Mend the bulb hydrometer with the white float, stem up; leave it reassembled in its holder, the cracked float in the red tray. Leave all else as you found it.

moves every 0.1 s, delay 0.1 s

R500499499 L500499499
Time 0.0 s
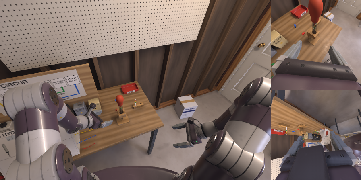C545 R557662322430570514482502402094e584556298 L457663352544567559576507436094e439559297

B501498503
B504494512
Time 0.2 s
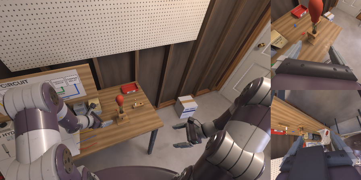C545 R557662322430570514482502402094e584556298 L457663352544567559576507436094e439559297

B508489524
B512484536
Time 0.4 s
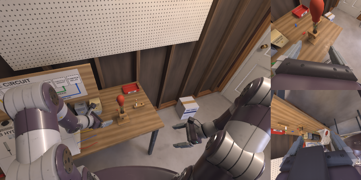C545 R557662322431571514482502402094e585556297 L457663353544567559576507436094e440559298

B515479546
B518475555
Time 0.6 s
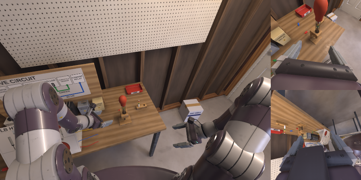C545 R557662322431571514482502402094e585556296 L457663352544567559576507436094e440559298

B522471564
B524468571
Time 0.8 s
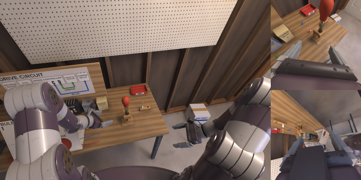C545 R557662322430570514482502402094e584556295 L457663352544567559576507436094e439559298

B526467574
B527466577
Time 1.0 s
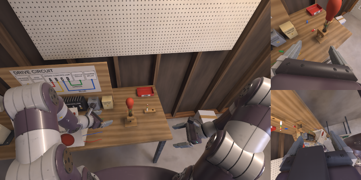C545 R557662322430570514482502402094e584556295 L457663352544567559576507436094e439559298

L499500500 B527466577
B526467575
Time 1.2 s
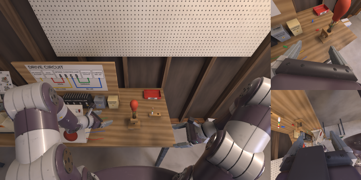C545 R557662322430570514482502402094e584556294 L456663352544567559576507436094e438559298

B525468573
B522470567
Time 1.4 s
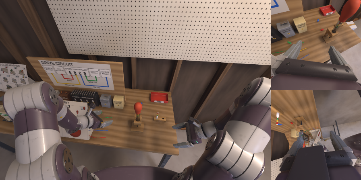C545 R557662322430570514482502402094e584556294 L456663352544567559576507436094e438559298

B520473560
B517477551
